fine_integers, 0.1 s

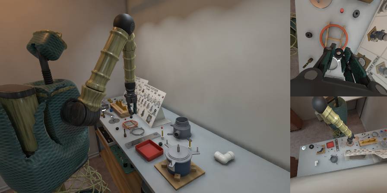R 546 -193 125, 0 1 -100, 82 -58 -1, 27. Base. Camera -473 -921 667, 82 48 -32, 49 -87 -7
54556,-19320,12506,-27815,-14391,-43,2662,0,0,0

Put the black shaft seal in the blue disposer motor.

55436,-25496,12878,-29490,-10796,-58,1587,2,0,-3
